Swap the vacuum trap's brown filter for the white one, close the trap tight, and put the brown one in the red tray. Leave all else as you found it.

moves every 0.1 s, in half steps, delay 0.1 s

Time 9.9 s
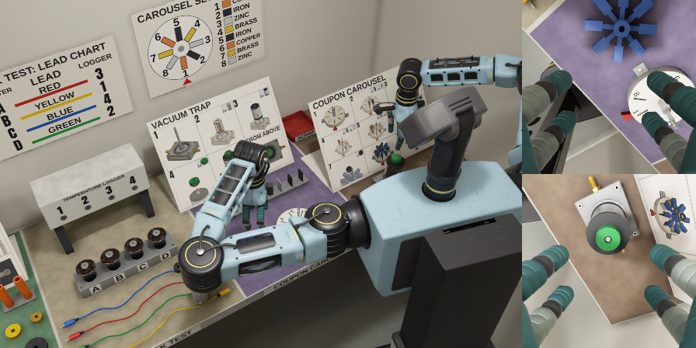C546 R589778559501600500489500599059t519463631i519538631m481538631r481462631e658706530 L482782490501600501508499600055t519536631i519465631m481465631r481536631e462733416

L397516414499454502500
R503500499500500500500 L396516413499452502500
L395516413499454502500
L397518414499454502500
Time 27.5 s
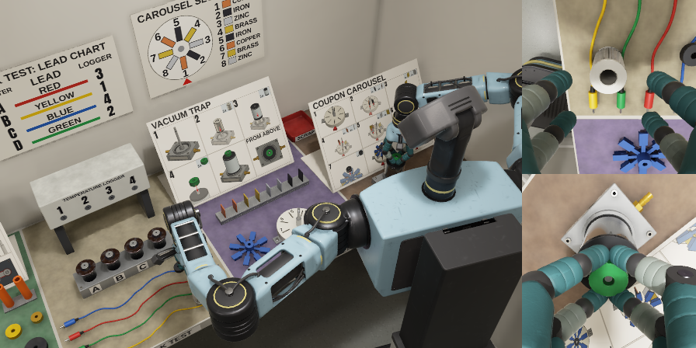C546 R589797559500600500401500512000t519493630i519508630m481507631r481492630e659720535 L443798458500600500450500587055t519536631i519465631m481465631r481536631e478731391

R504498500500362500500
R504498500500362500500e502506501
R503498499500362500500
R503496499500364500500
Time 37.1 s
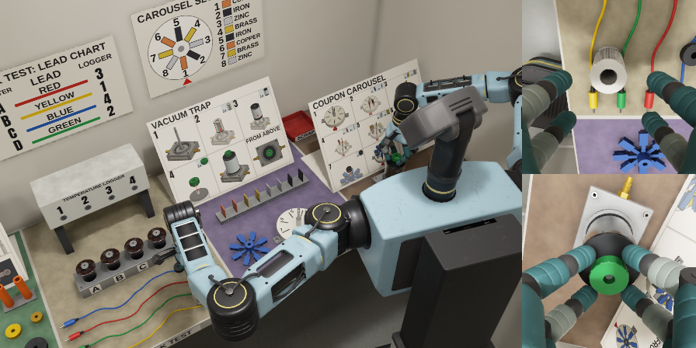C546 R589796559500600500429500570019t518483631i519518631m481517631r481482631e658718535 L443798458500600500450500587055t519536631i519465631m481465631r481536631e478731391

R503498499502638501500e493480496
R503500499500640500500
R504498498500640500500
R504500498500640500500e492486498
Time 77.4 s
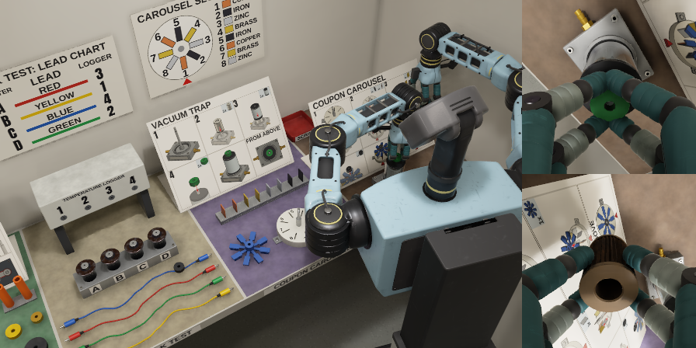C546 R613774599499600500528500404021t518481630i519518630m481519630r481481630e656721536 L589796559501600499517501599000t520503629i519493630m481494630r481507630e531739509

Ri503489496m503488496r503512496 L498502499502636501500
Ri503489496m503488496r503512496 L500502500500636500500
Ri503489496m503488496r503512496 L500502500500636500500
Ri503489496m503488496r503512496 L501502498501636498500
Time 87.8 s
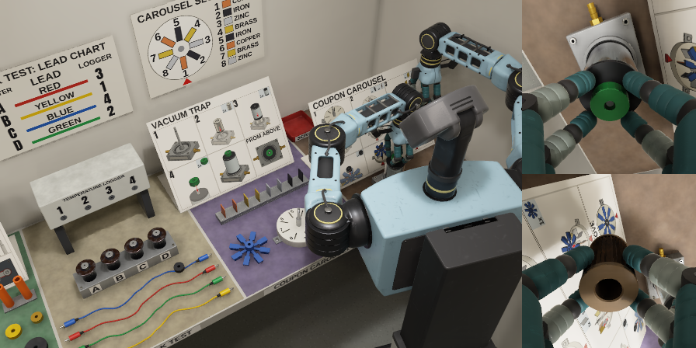C546 R613774599499600500528500404021t518481630i519518630m481519630r481481630e657721536 L589797559500600500470501596020t519518631i519482631m481482631r481518631e531739509

Ri503490496m503489496r503512496 L498498496500362500500
Ri503490496m503489496r503512496 L498500496500362500500
Ri503490496m503488496r503512496 L498500496500362500500
Ri503490497m503488496r503512496 L498498496500362500500t500495500i500504500m500505500r500495500
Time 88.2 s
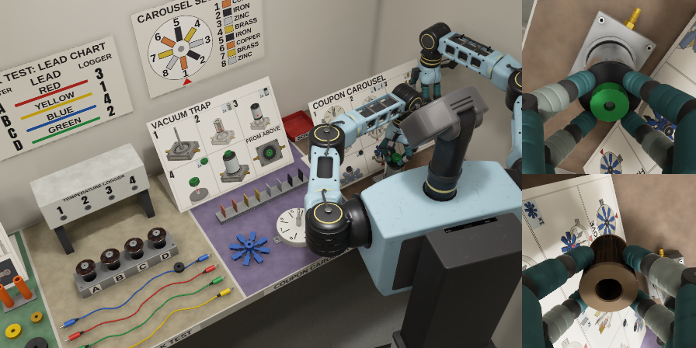C546 R613774599499600500528500404021t518481630i519518630m481519630r481481630e657721536 L589797559500600500410500543020t519518631i519482631m481482631r481518631e530739509

Ri503490497m503489496r503512496 L498498496500362500500
Ri503490497m503489496r503512496 L499498497500382500500t500495500i500504500m500505500r500495500
Ri503490497m503489496r503512496 L499498497500426500500t500495500i500504500m500505500r500495500
Ri503489496m503488496r503512495 Lt500495500i500504500m500505500r500495500
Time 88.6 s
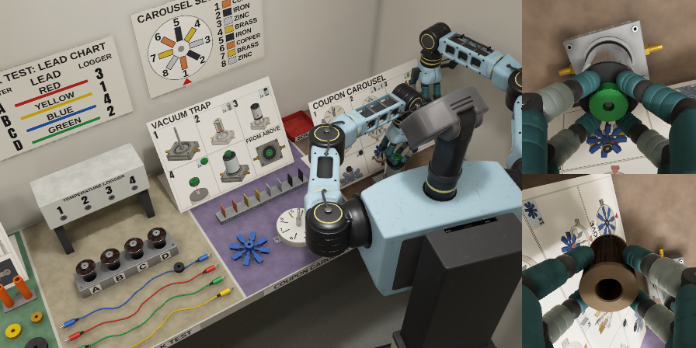C546 R613774599499600500528500404021t518481630i519518630m481519630r481481630e657721536 L589797559500600500405500468011t519512631i519486631m481487631r481513631e530739509

Ri503489496m503488496r503512495 Lt500495500i500504500m500501500r500500499
Ri503489496m503488496r503512496 L498500496501498498500t500500499i500505500r500501499
Ri503490496m503489496r503512496 Lt500501499i500505500
Ri503490496m503489496r503512496 Li500505500
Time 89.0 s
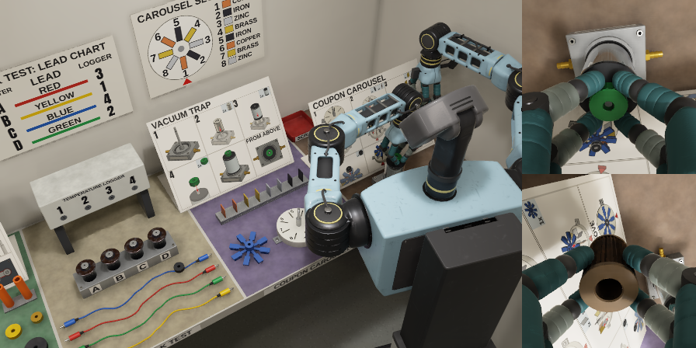C546 R613774599499600500528500404021t518481630i519518630m481519630r481481630e657721536 L589797559500600500408500460005t519510631i519490631m481487632r481512631e530739509

Ri503490497m503488496r503512496 Li500506499r500501500
Ri503490497m503488496r503512496 L498498496500522500500t500496499i500505498m500506498r500496499
Ri503490497m503489496r503512496 L498498496500564500500t500493498i500509496m500511496r500490497
Ri503489496m503489496r503512496 L498498496502604501500i500509495r500490496
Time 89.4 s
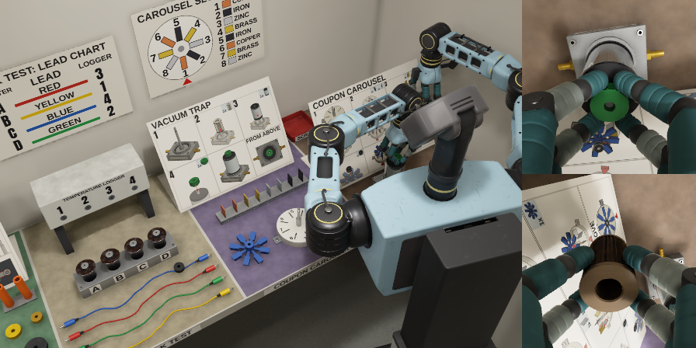C546 R613774599499600500528500404021t518482630i519518630m481519630r481481630e657721536 L589797559501600500406501467003t519510631i519492632m481489631r481512631e530739509

Ri503489496m503488496r503512496 L498498496502628501500t500495498i500510495m500510496
Ri503489496m503488496r503512496 L498498496500636500500t500494497i500511494m500511495r500490496
Ri503490497m503488496r503512496 L498498496500638500500i500512494m500512494r500489495
Ri503490497m503488496r503512496 L498498496500638500500
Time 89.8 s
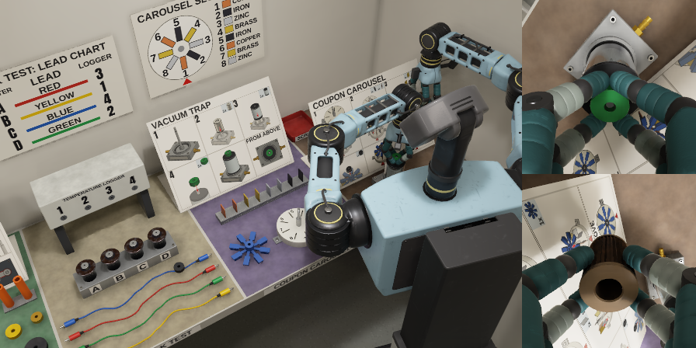C546 R613774599499600500528500404021t518482630i519518630m481519630r481481630e657721536 L589797559501600500408501539000t519508630i519493631m481491631r481511630e530739509

Ri503490497m503488496r503512496 L497498498500638500500
Ri503489496m503488496r503512496 L497498498500638500500m500511495
Ri503489496m503488496r503512496 L499498497500638500500
Ri504489496m503488496r503512496 L499498497500638500500
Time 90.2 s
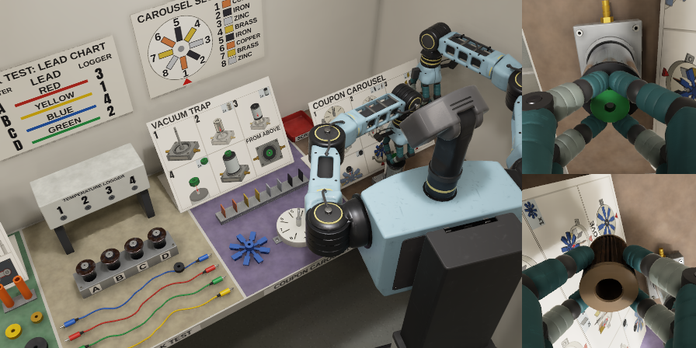C546 R613774599499600500528500404021t518482630i519518630m481519630r481481630e657720536 L589797559500600499467501594000t519507629i519493631m481491630r481511630e530738509

Ri503490497m503488496r503512496 L499498497501638498500
Ri504490497m503488496r503512496 L499498497501638498500
Ri504490497m503488496r503512496 L499498497503638499500
Ri504489496m503488496r503512496 L499498497502638501500
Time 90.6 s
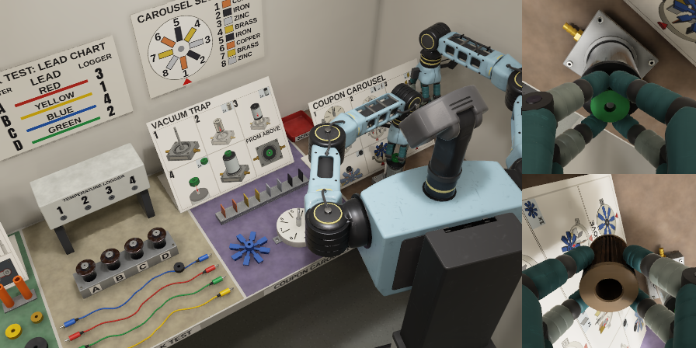C546 R612774599499600500528500404021t518482630i519518630m481519630r481481630e657721536 L589797559500600499547501588000t519507629i519493630m481491630r481511630e531738509

Ri504489496m504488496r503512496 L499498497500638500500
Ri504489496m504488496r503512496 L500498496500638500500
Ri504490497m504488496r503512496 L500498496500638500500
Ri504490497m504488496r503512496 L500498496501638498500
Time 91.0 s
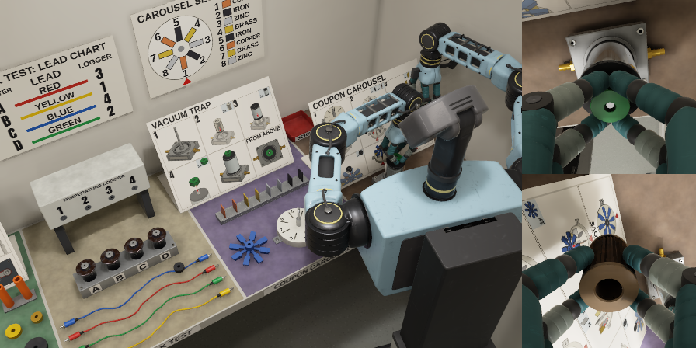C546 R613774599499600500528500404021t518482630i519518630m481519630r481481630e657721536 L589797559499600499597501525000t519507629i519493631m481491630r481510630e531738509

Ri504490497m504488496r503512496 L500496496501638498500
Ri504489496m504488496r503512496 L499496495500638500500
Ri504489496m504488496r503512496 L499498495500638500500
Ri504489496m504488496r503512496 L499498495500638500500
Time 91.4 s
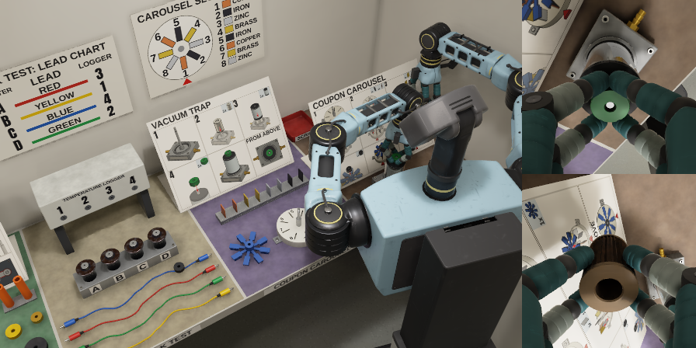C546 R613774599499600500528500404021t518482630i519518630m481519630r481481630e657720536 L589797559499600500584501446000t519507629i519493631m481491630r481510630e531738509

Ri504490497m504488496r503512496 L499498495500638500500
Ri504490497m504488496r503512496 L499498495500638500500
Ri504490497m504488496r503512496 L499498495500638500500
Ri504489496m504488496r503512496 L499498495498638499500
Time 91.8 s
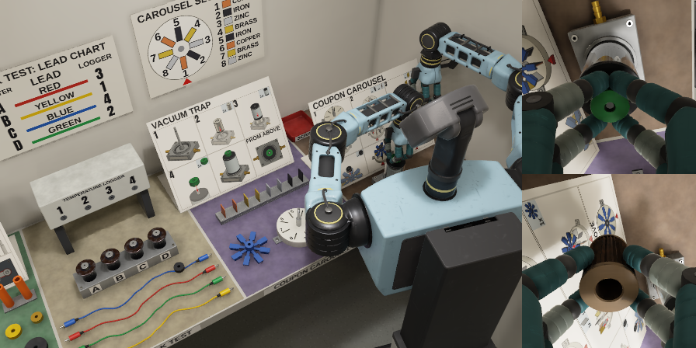C546 R613774599499600500528500404021t518482630i519518630m481519630r481481630e657720536 L589797559499600501517501401000t519507629i519493631m481491630r481510630e531737509

Ri504489496m504488496r503512496 L497498494498638499500
Ri504489496m504488496r503512496 L497498494500618500500t499496498i500510495m500510495r500491496
Ri504490496m504488496r503512496 L497498494500580500500t499502500i500503498m500503498r500497498
Ri504490497m504488496r503512496 L496498495500520500500t499508501i500494500m500495500r500504500
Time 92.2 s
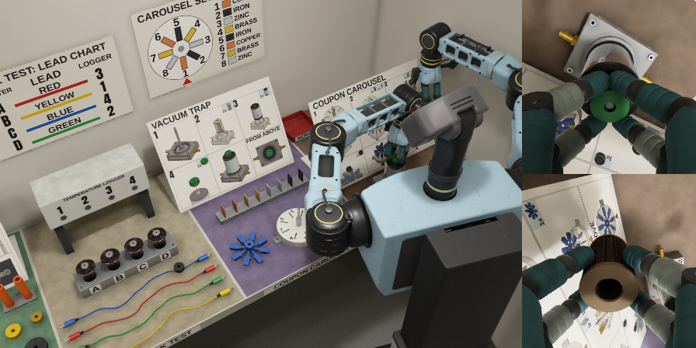C546 R613774599499600500528500404021t518481630i519518630m481519630r481481630e657720536 L589797559500600501444500417000t519507629i519493631m481491630r481510630e530737509

Ri504490497m504488496r504512496 L496498495500450500500t499510502i500490501m500492501r500507501
Ri504490497m504488496r504512496 L498498496500398500500t500510502i500490501m500492501r500507502
Ri504489496m504488496r504512496 L498498496500370500500t500505501i500491500m500494500
Ri504489496m504488496r504512496 L499498497500362500500t500501500i500496500m500498500r500502500
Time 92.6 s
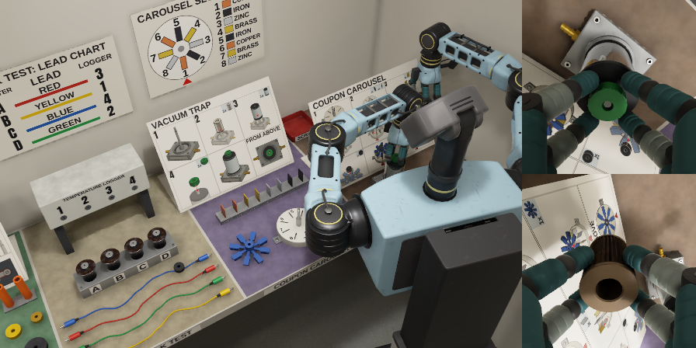C546 R613774599499600500528500404021t518482630i519518630m481519630r481481630e657720536 L589797559500600500470500405018t519518631i519483631m481483631r481517631e530737509

Ri504489496m504488496r504512496 L499498497500362500500i500499500
Ri504490497m504488496r504512496 L499498497500362500500i500501500
Ri504490497m504488496r504512496 L498498496501362498500e502510501
Ri504490497m504488496r504512496 L498498496503362499500i500501500
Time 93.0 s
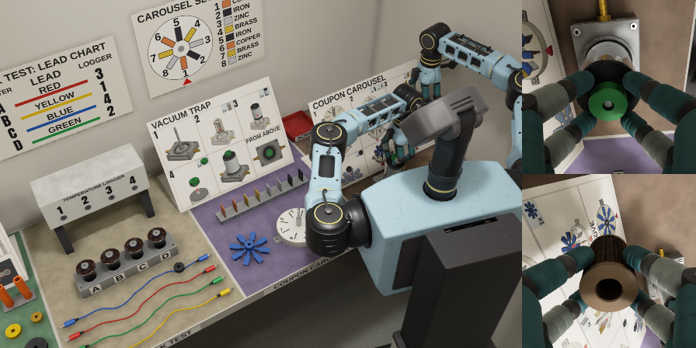C546 R613774599499600500528500404021t518482630i519518630m481519630r481481630e657721536 L589797559499600500550500414021t518518631i519481631m481482631r481518631e531737509

Ri504489496m504488496r504512496 L498500496502362501500i500501500
Ri504489496m504488496r504512496 L498500496500362500500
Ri504489496m504488496r504512496 L499500497500362500500
Ri504490496m504488496r504512496 L499498497500360500500
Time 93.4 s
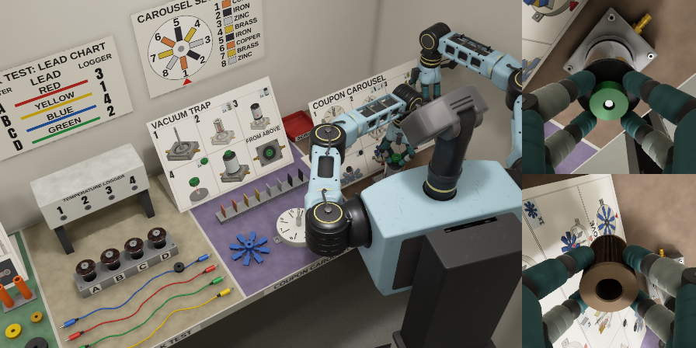C546 R613774599499600500528500404021t518482630i519518630m481519630r481481630e657720536 L589797559500600499598500479020t518518631i519482631m481482631r481518631e531738509

Ri504490497m504488496r504512496 L499498497500360500500
Ri504490497m504488496r504512496 L498498496500362500500
Ri504490497m504488496r504512496 L498498496500362500500
Ri504489496m504488496r504512496 L498498496500362500500
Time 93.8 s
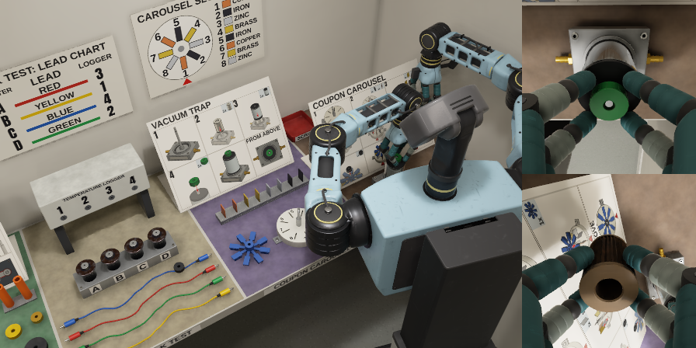C546 R613774599499600500528500404021t518482630i519518630m481519630r481481630e657720536 L589797559500600499581500558020t518518631i519482631m481482631r481518631e531738509

Ri504489496m504488496r504512496 L499498497500362500500
Ri504489496m504488496r504512496 L499500497500362500500
Ri504490497m504488496r504512496 L498500496500362500500
Ri504490497m504488496r504512496 L498498496500360500500
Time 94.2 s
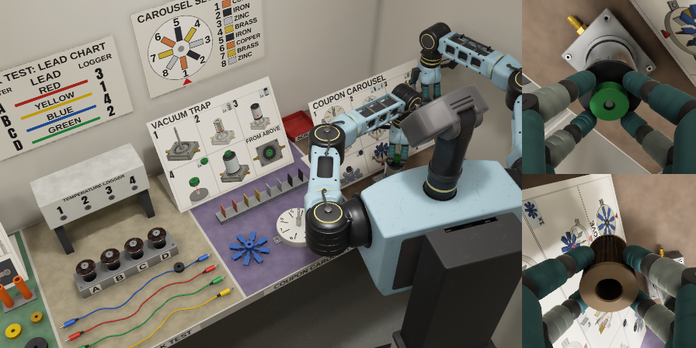C546 R613774599499600500528500404021t518482630i519518630m481519630r481481630e657720536 L589797559501600500512500599019t518518631i519482631m481482631r481518631e530739509

Ri504490496m504488496r504512496 L498498496500360500500
Ri504489496m504488496r504512496 L499498497500362500500
Ri504489496m504488496r504512496 L499498497500362500500
Ri504490497m504488496r504512496 L498498496500362500500
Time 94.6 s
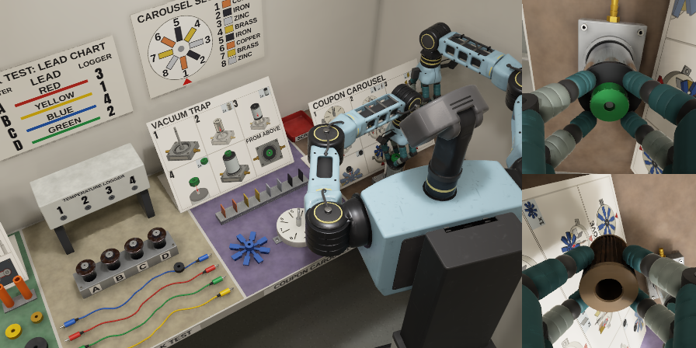C546 R613774599499600500528500404020t518481630i519518630m481519630r481481630e657720536 L589797559501600500434500575019t518518631i519482631m481482631r481518631e530739509

Ri504490497m504488496r504512496 L498498496500362500500
Ri504490497m504488496r504512496 L498500496500362500500t500495500i500505500m500505500r500496500
Ri504489496m504488496r504512496 L498500496500362500500
Ri504489496m504488496r504512496 L499498497500382500500t500495500i500505500m500505500r500496500
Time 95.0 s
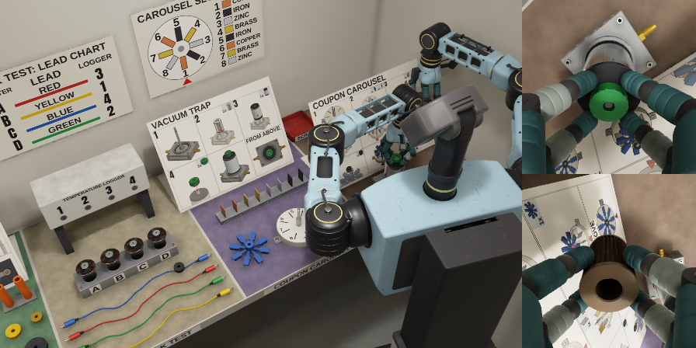C546 R613774599499600500528500404021t518482630i519518630m481519630r481481630e657720536 L589797559500600501400500502015t518515631i519484631m481484631r481516631e530739509

Ri504489496m504488496r504512496 L499498497500426500500t500495500i500505500m500505500r500496500
Ri504490496m504488496r504512496 L499498497501466498500t500495500i500505500m500505500r500496500
Ri504490497m504488496r504512496 Lt500495500i500505500m500501500r500496500
Ri504490497m504488496r504512496 Li500499500m500499500r500501500
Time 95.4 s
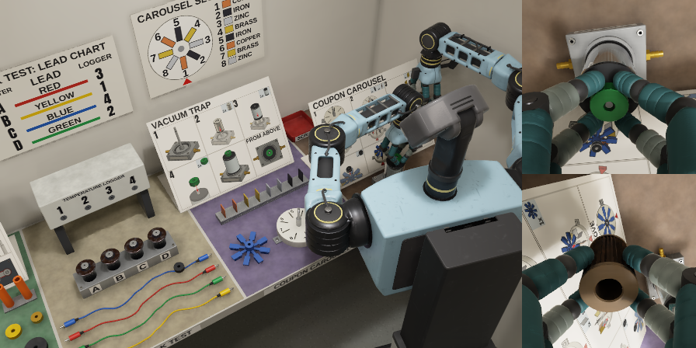C546 R613774599499600500528500404020t518482630i519518630m481519630r481481630e657720536 L589797559500600501408500460005t519510632i519489631m481488632r481512631e530739509

Ri504490497m504488496r504512496 Lt500497498i500505497m500506497r500495498
Ri504489496m504488496r504512496 L498500496500522500500t500494497i500511495m500513495r500490496
Ri504489496m504488496r504512496 L498500496500564500500t500493496i500513494m500514494r500489495
Ri504489496m504488496r504512496 L498498496500606500500
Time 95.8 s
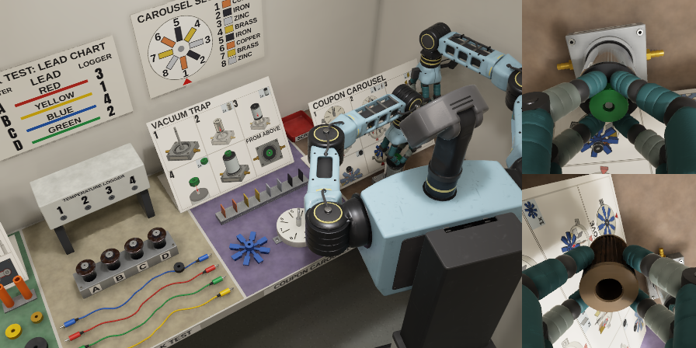C546 R613774599499600500528500404021t518482630i519518630m481519630r481481630e657720536 L589797559500600501406500466000t519508631i519492630m481490631r481511631e530739509

Ri504490497m504488496r504512496 L498498496500628500500t500493497i500512495m500512495r500488495
Ri504490497m504488496r504512496 L498496496500636500500t499492496i500513494m500513494r500487494
Ri504490497m504488496r504512497 L498496496500638500500i500514493m500514493r500486493
Ri504489496m504488496r504512496 L498498496500638500500t499492496
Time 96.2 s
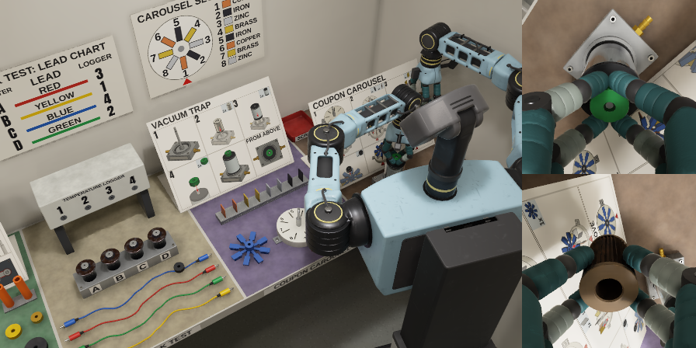C546 R613774599499600500528500404021t518482630i519518630m481519630r481481630e657720536 L589797559501600500408501539000t519507630i519492630m481492630r481509630e530739509

Ri504489496m504488496r504512496 L498498496500638500500r500487494
Ri504490497m504488496r504512496 L498496496500638500500r500487494
Ri504490497m504488496r504512496 L498496496502638501500
Ri504490497m504488496r504512496 L498496496502638501500
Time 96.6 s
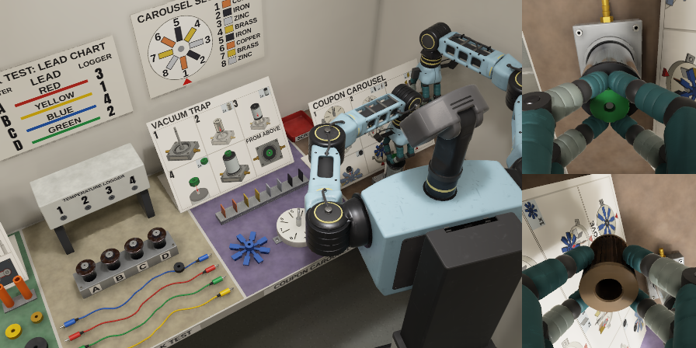C546 R613774599499600500528500404021t518482630i519518630m481519630r481481630e657720536 L589797559501600499467501594000t519507630i519493630m481493630r481509630e530739509

Ri504489497m504488496r504512496 L498496496500638500500
Ri504489497m504488496r504512496 L498496496500638500500
Ri504490496m504488496r504512496 L499496497501638498500
Ri504490496m504488496r504512496 L499496497501638498500
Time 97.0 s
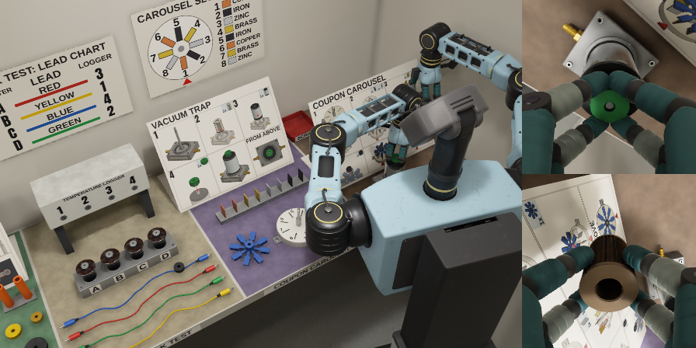C546 R613774599499600500528500404020t518481630i519518631m481519630r481481630e657720536 L589797559500600499547501588000t519507630i519493630m481493630r481509630e531738509

Ri504490496m504488496r504512496 L499496497501638498500
Ri504490497m504488496r504512496 L499498497500638500500
Ri504490497m504488496r504512496 L500498496500638500500
Ri504490497m504488496r504512496 L499496495500638500500
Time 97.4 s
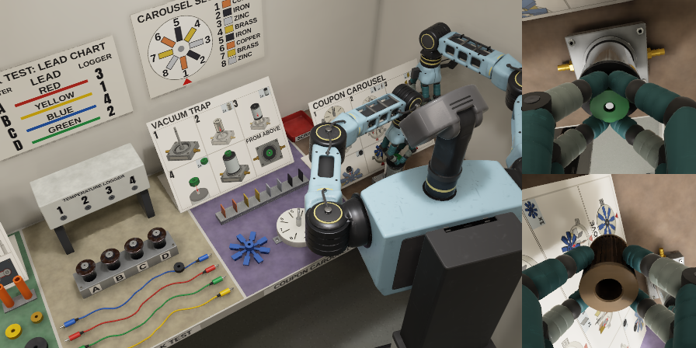C546 R613774599499600500528500404021t518481630i519518630m481519630r481481630e657720536 L589797559500600499597501525000t519506630i519493630m481493630r481509630e531738509

Ri504490497m504488496r504512496 L499496495501638498500
Ri504490497m504488496r504512496 L499496495501638498500
Ri504489497m504488496r504512496 L499496495500638500500
Ri504489496m504488496r504512496 L499496495500638500500
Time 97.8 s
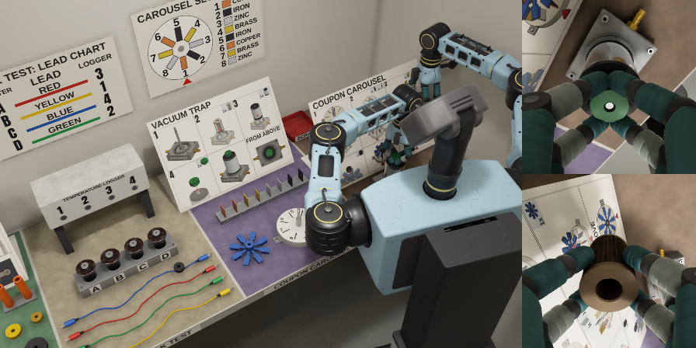C546 R613774599499600500528500404021t518482630i519518631m481519630r481481630e657720536 L589797559499600500584500446000t519506630i519493630m481493630r481509630e531738509

Ri504490496m504488496r504512496 L499498495500638500500
Ri504490496m504488496r504512496 L499498495500638500500
Ri504490497m504488496r504512496 L499496495500638500500
Ri504490497m504488496r504512496 L499496495500638500500
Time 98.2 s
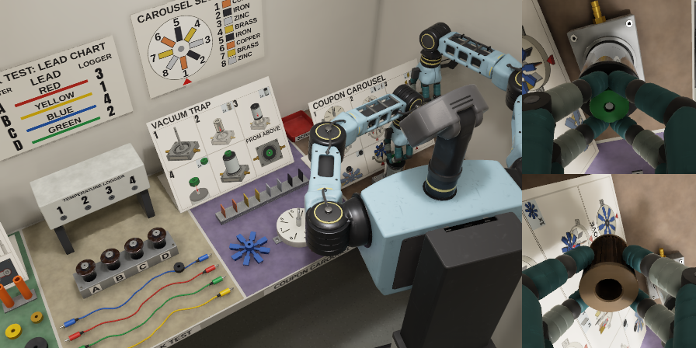C546 R613774599499600500528500404020t518481630i519518630m481519630r481481630e657720536 L589797559499600501517501401000t519506630i519493630m481493630r481508629e531737509

Ri504490497m504488496r504512496 L499498495500638500500
Ri504490497m504488496r504512496 L499498495500618500500t499494497i500512494m500511495r500489495
Ri504490497m504488496r504512496 L499496495500578500500t499500499i500504498m500504498r500496498
Ri504489497m504488496r504512496 L498496496500520500500t499508501i500494501m500494501r500505501
